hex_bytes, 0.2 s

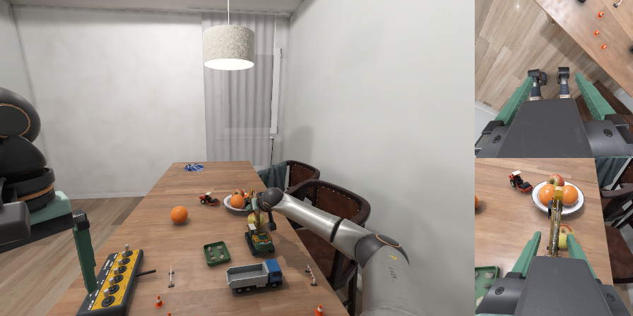R 72 395 739, -17 57 80, 98 0 21, 48. L -239 237 192, 0 100 0, 63 0 78, 80. Camera 1274, 0 24 97, 100 0 0

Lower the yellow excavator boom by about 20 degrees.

800801800800800800666800800800800800800000
